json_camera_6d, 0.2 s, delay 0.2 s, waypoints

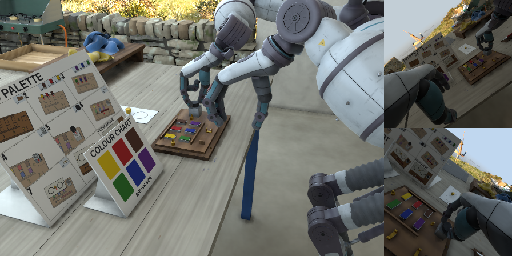R 11 -93 1154, 1 88 48, -98 -9 19, 0, tips 5 44 153, 39 72 154, 9 56 87. L 104 -21 768, 1 88 48, 93 17 -34, 59, tips 21 -18 153, 30 -98 155, 6 -98 155. Base. Camera 540, -1 -88 -48
{"right": {"position": [0.011, -0.093, 1.154], "rotation": [-0.210, 0.468, -0.858, -0.978, -0.093, 0.189], "gripper": 0.000, "thumb": [0.005, 0.044, 0.153], "index": [0.039, 0.072, 0.154], "middle": [0.009, 0.056, 0.087]}, "left": {"position": [0.104, -0.021, 0.768], "rotation": [0.380, -0.444, 0.812, 0.925, 0.171, -0.339], "gripper": 0.059, "thumb": [0.021, -0.018, 0.153], "index": [0.030, -0.098, 0.155], "middle": [0.006, -0.098, 0.155]}, "base": [0.000, 0.000, 0.000]}

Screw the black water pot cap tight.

{"right": {"position": [0.011, -0.092, 1.154], "rotation": [-0.210, 0.468, -0.858, -0.978, -0.093, 0.189], "gripper": 0.000, "thumb": [0.019, 0.047, 0.152], "index": [0.031, 0.068, 0.151], "middle": [0.009, 0.056, 0.087]}, "left": {"position": [0.104, -0.021, 0.769], "rotation": [0.383, -0.436, 0.814, 0.924, 0.176, -0.340], "gripper": 0.060, "thumb": [0.021, -0.019, 0.153], "index": [0.030, -0.098, 0.155], "middle": [0.006, -0.098, 0.155]}, "base": [0.000, 0.000, 0.000]}
